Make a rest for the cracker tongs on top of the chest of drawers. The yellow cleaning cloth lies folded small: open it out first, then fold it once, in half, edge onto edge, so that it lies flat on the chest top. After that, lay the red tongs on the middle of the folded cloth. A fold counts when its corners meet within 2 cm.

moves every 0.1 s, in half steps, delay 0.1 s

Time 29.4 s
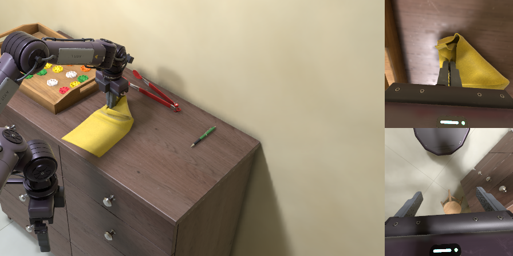C541 R438735423500600499488501599110e427653346 L454769581495600504578507438002e409676512

L508464488
L505478491
hold
hold
L497498499
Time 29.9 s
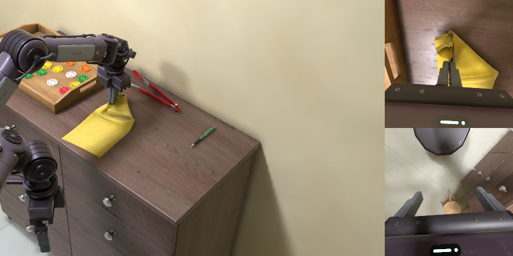C541 R438735423500600499488501599110e427653345 L456763579494600504578507438002e409673510

hold
L500490496
L513464490501500497500
L526434484502498495500e496488491
L536424477503496492500e495492494
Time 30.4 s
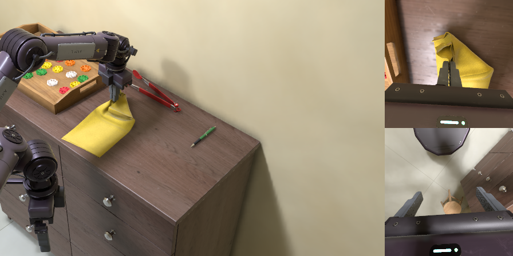C541 R438735423500600499488501599110e427653345 L458758579496600504579506438002e409672509

L542428472502496490500e501500497
L555438466504496489500e512506497
L565448459504496489500e521512497
L573464453504496489500e527518497
L578480449503496488500e530522498
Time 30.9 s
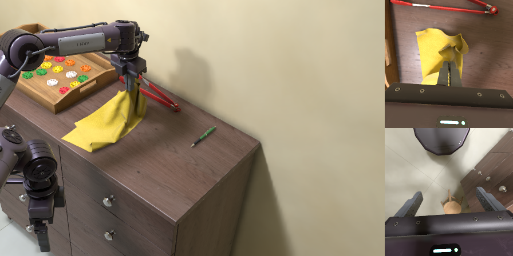C541 R438735423500600499488501599110e427653345 L473741570506600508581500442002e409670507

L578496449505496487500e526522499
L577510452505494487500
L572524454503494488500
L564534458503496488500
L556544464504498489500
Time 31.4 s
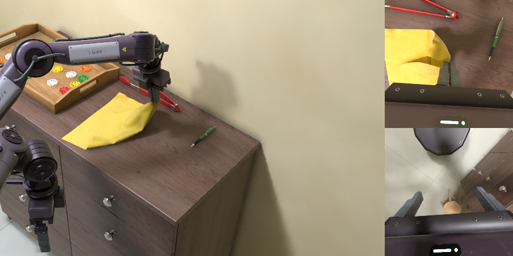C541 R438735423500600499488501599110e427654345 L494744558516598512583493445002e415675506

L545550469505498491500
L537554475503498492500
L530554480
L525554482500498496500
L521552484
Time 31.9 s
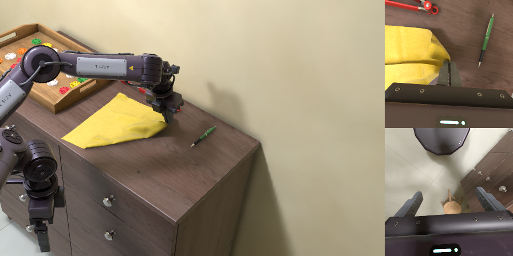C541 R438735423500600499488501599110e427654345 L505757551521597515584490446002e419681508

L512544488501500497500
L505532491501500497518
L500516496
L499504498500500500500
hold
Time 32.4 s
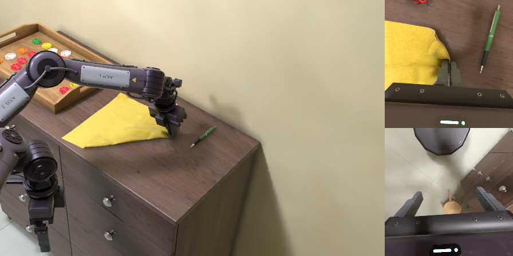C541 R438735423500600499488501599110e427654345 L509768549523596515584488447011e421685509

hold
L497496497
hold
hold
hold
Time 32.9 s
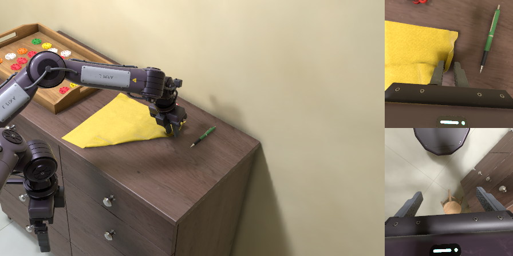C541 R438735423500600499488501599110e427654345 L509768549523596515584488447020e421685509

hold
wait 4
L485464505
L470432511500504500500
L456436515501518502500
L449460519501534508503
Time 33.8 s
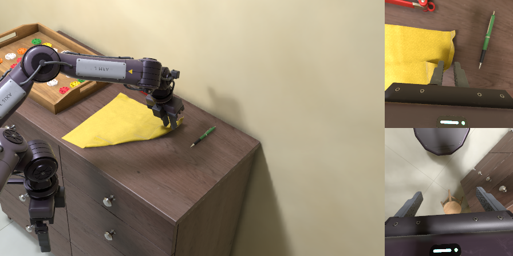C541 R438735423500600499488501599110e427653345 L505759551523596515582488444020e418682509

L443482524501548513503
L437498526501560513500
L431506527502566514500e477494513
L431504527502566514504
L431502527502566514500
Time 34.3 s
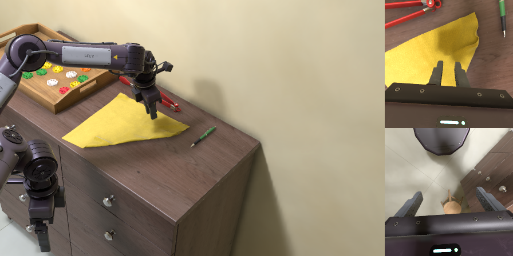C541 R438735423500600499488501599110e427653345 L488757558517598506544497410025e409676512

L431504527502566514500
L431504527502564514500
L432504529502564514500
L430502530502566514500
L434504528501562513503
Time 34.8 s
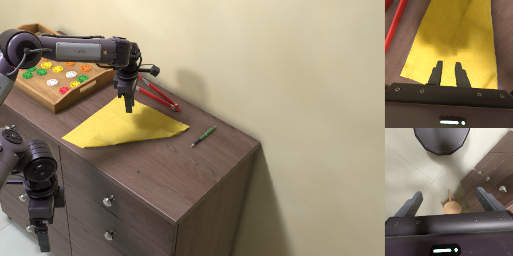C541 R438735423500600499488501599110e427653345 L470759567505600500484501401025e406672511

L459500516501538508500
hold
hold
L498498496500500500500
hold
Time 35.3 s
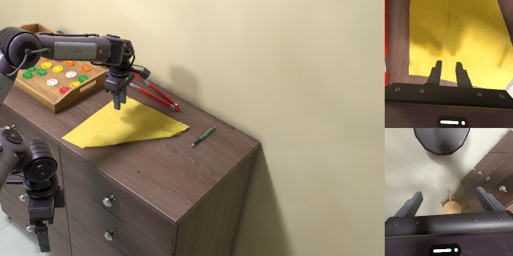C541 R438735423500600499488501599110e427653345 L463759570500600500461500408028e406671510

hold
L499498498
hold
hold
L499520498502504499500
L499540498505508498500
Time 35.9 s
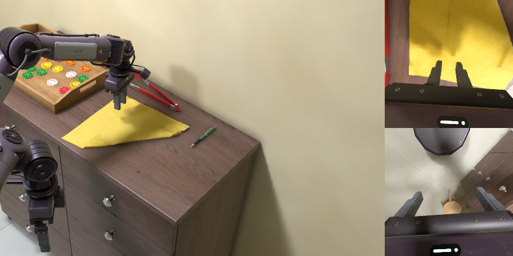C541 R438735423500600499488501599110e427653345 L463760570500600500461500408028e406671510

L497544499504506498500
L497534499
L499522498
L498512496
L498504496
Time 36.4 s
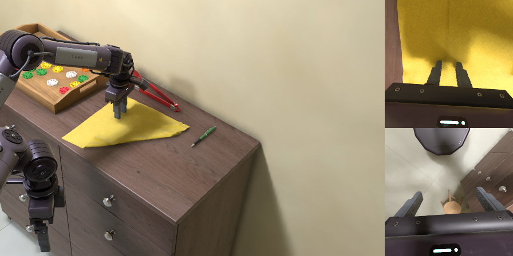C541 R438735423500600499488501599110e427653345 L463770570501600502458502409028e406674512

L498502496
hold
hold
L497502499500500500472
hold
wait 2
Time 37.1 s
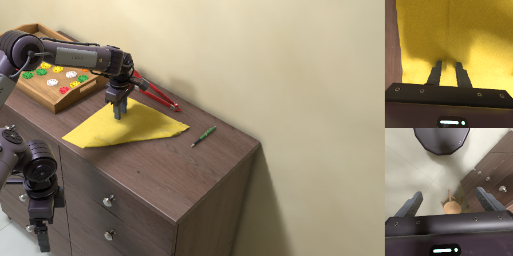C541 R438735423500600499488501599110e427653345 L463770570501600502458502409026e407674513

hold
hold
L497498497
L495486494
L494472487e490490498
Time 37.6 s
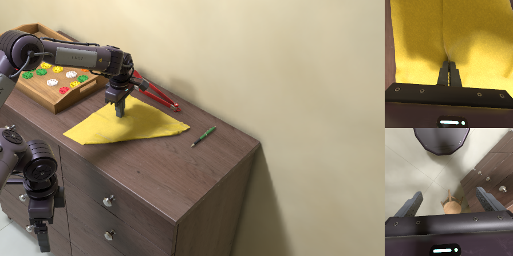C541 R438735423500600499488501599110e427653345 L463770570501600502458502409002e406674512

L493462485e487490500
L492464486e488492499
L493478490e497498499
hold
hold
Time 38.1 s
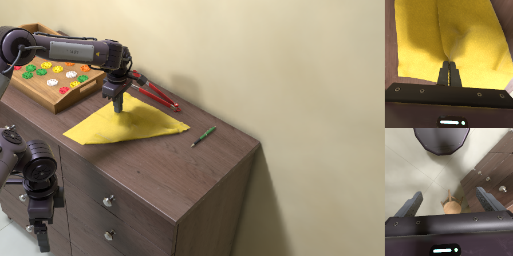C541 R438735423500600499488500599110e427653345 L462763567501600502458502409002e402671512

hold
hold
L505464482500488500500e502496495
L513434466500474500500e500488489
L519422454500468500500e503488488
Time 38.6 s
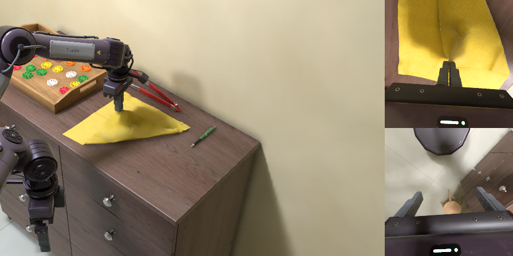C541 R438735423500600499488501599110e427654345 L463758565501600502464502407002e402670511

L519430450500464500500e508492488
L518440439500456500500e506496493
L517450426498450501500e505494491
L517462416498448501500
L519474410498446501500
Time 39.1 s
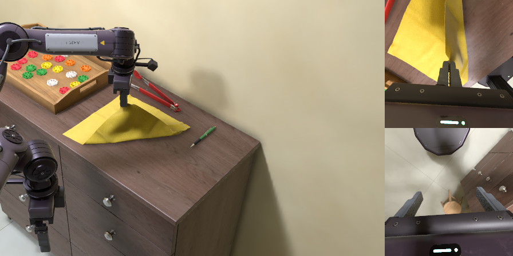C541 R438735423500600499488501599110e427654345 L468742549500600502503502400002e401667509

L519488410498446501500
L519500410498446501500
L519512412500446500500
L518522415500448500500
L516532420499450498500
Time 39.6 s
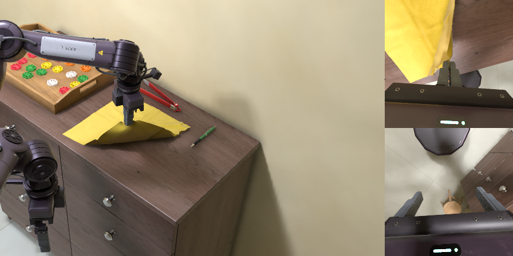C541 R438735423500600499488501599110e427654346 L474742525499600501552502414002e400666508

L515538427499454498500
L511546442497466499500
L510552454497476499500
L509554461499482498500
L506554464500486500500
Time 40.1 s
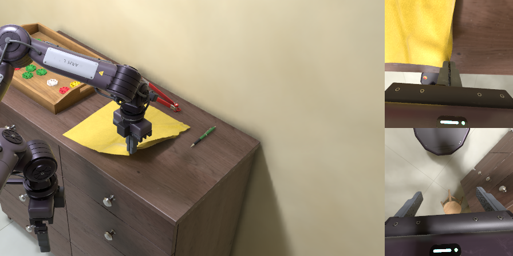C541 R438735423500600499488501599110e427654346 L478755509499600500577501436002e403671511

L504550470500488500500
L503544477499490498500e518528511
L501538484e515526513
L500532491500500500518e513518505
L498518495
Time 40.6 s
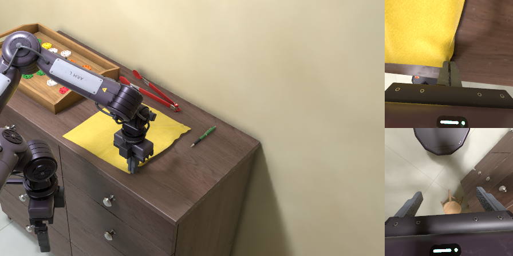C541 R438735423500600499488501599110e427653346 L480768503500600500582500443002e408677514

L497504497
hold
hold
hold
hold
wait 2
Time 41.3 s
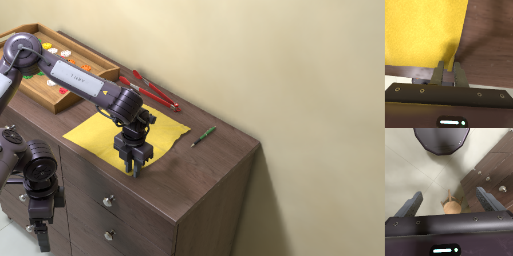C541 R438735423500600499488501599110e427654346 L480769503499600500582501442020e408678514

L506464508
L515434519
L527436531503500497500
L538456544507500497504
L550482563513500494500
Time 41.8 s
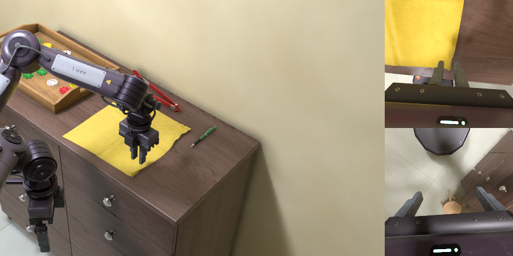C541 R438735423500600499488501599110e427654346 L484758508501600501582500442020e409675511

L560504574516500493507
L565512580517502490500e551530481
L561510576517502490500e549546493
L534506546e533538500
L509502516505500498500
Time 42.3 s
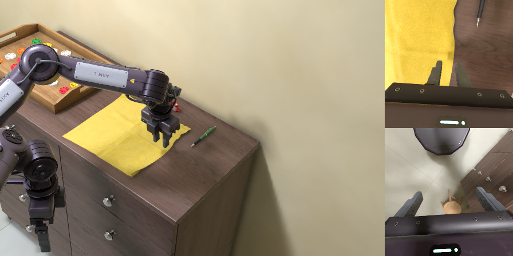C541 R438735423500600499488501599110e427654346 L500759528507599515581503442027e420679506

hold
hold
hold
hold
hold
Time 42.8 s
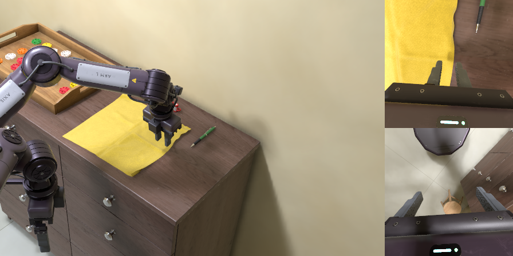C541 R438735423500600499488500599110e427653345 L501759529508598516581503442027e421681506

hold
L501518493
L506538489
L505544491
L502536495
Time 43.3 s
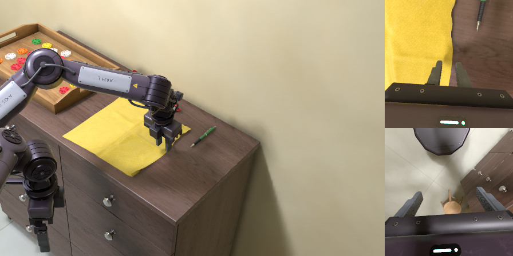C541 R438735423500600499488501599110e427653346 L502765528508598516581503442027e422683506

L498524496
L497510499
L497504499
hold
L498502496
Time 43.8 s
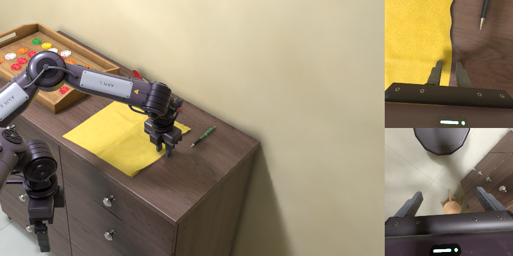C541 R438735423500600499488501599110e427653346 L502770528508598516581503442027e423685507

L498502496500500500473
hold
L497500499
hold
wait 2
L497500499
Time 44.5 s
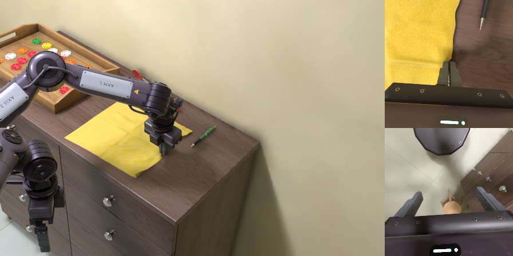C541 R438735423500600499488501599110e427653346 L502770528508598516581503442002e423685507

L494488501
L489472505
L487464506
L486464504
L490476502
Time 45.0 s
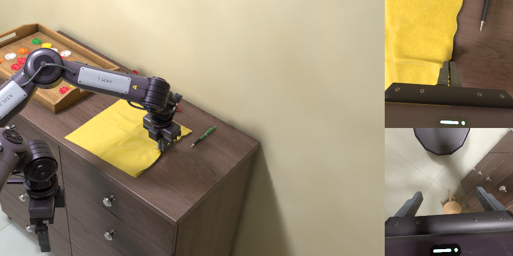C541 R438735423500600499488501599110e427653346 L501766529508598516581503442002e421683508

hold
hold
hold
hold
hold
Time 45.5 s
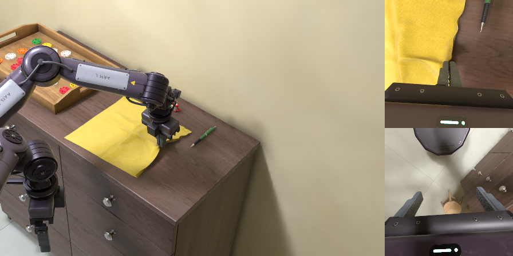C541 R438735423500600499488501599110e427653346 L500763530508598516581503442002e420682507

L482466504
L467436510499500498500
L455428518
L448438526
L441450535
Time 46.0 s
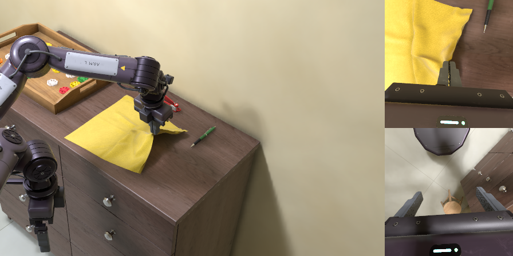C541 R438735423500600499488501599110e427653346 L493751533509598516581502442002e414677509

L436458542e448478515
L431472547497500499500e442476513
L427482548e439484517
L424496550e441492516
L426510549e443500519
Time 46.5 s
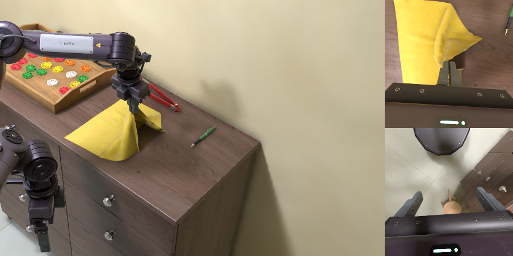C541 R438735423500600499488501599110e427653346 L475743546510598514581500441002e397671515

L432522544500498500500e446508522
L439530541e453508517
L446540536500500500500e459514516
L452544530
L461548524
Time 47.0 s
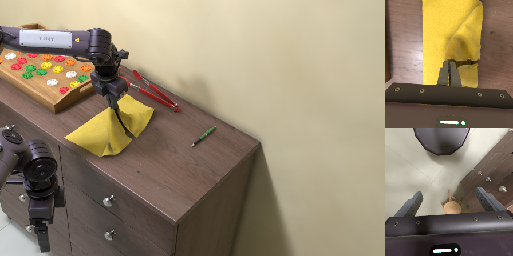C541 R438735423500600499488501599110e427654345 L458752558510599514581500442002e382672520

L469550519
L474550514
L477546513501500497500
L484538507
L490530502500500500518
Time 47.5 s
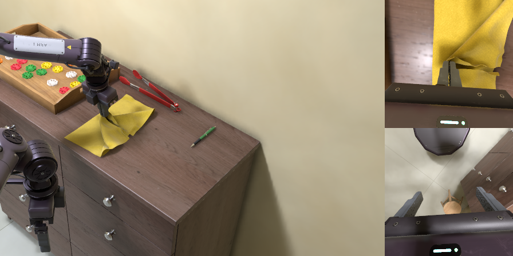C541 R438735423500600499488501599110e427654345 L450766563511598514581500442002e375680525

L496516500
hold
hold
hold
hold
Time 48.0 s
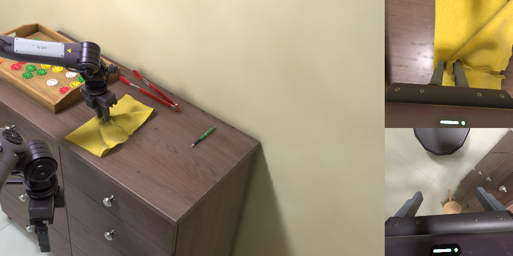C541 R438735423500600499488501599110e427654345 L450769563510599514581500442020e375682526

hold
hold
L508464490
L518434481500498500500
L520436476499488498500
L520456476497474499500
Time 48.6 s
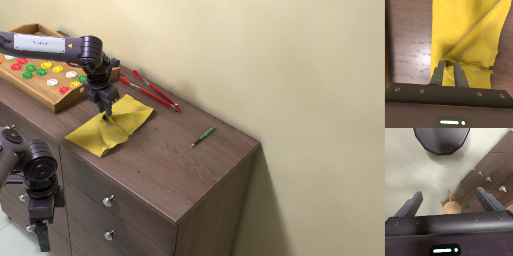C541 R438735423500600499488501599110e427654345 L453760561510598514582500443020e376679524

L521478477496458500500e537482485
L521498477493446499500e544484485
L521504477491440500500
L522504475491438500500
L522504475493438499500e539502493
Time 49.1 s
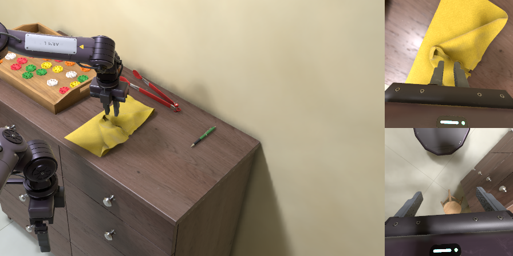C541 R438735423500600499488501599110e427654345 L459757555505599511599497486020e385674521

L520504476493438499500e536498488
L521504473493438499500e535502491
L521506473493438499500
L522506475493438499500
L522506475493438499500e532508494
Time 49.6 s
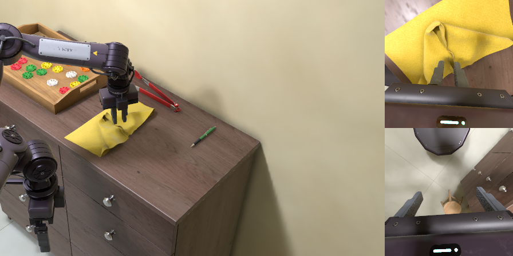C541 R438735423500600499488501599110e427653345 L465759549501600507592497539020e394675519

L522504475493440499500e531504490
L520504476493444499500e525508493
L512502483495464498500
hold
hold
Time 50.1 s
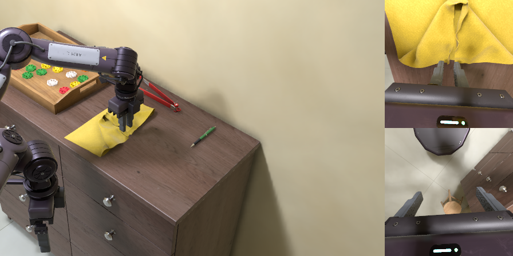C541 R438735423500600499488501599110e427654345 L470761544500600500562500578020e400677518

hold
L498510495510494493500
L497522493518488487500
L497530493515490489500
L498532495
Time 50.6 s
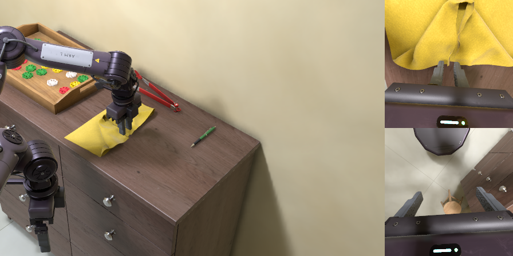C541 R438735423500600499488501599110e427654345 L470764543505600508557490582020e395679521

L501524497
L499512498
L497504499
L497502497
hold
